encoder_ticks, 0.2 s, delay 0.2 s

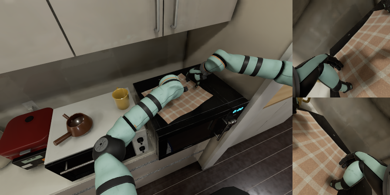R joints 81 60 -72 84 -124 67 -163, 604 -226 22, 0 0 -100, 98 20 0, 48, tips 12 9 104, 18 70 105, 3 69 105. L joints 81 23 -59 81 81 -115 116, 557 2 12, 0 0 -100, -98 -21 0, 47, tips 12 -9 104, 18 -69 105, 4 -69 105. Torso joints 382. Camera 149 180 507, 67 -20 -71, -35 -93 -7
2971,2732,1227,3004,636,2814,191,48,12,9,104,18,70,105,3,69,105,2965,2311,1372,2968,2969,738,3365,47,12,-9,104,18,-69,105,4,-69,105,382

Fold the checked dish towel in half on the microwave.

2957,2726,1224,3003,628,2799,201,48,12,9,104,18,70,105,3,69,105,2962,2309,1370,2963,2966,743,3360,48,12,-10,104,18,-69,105,4,-71,106,382
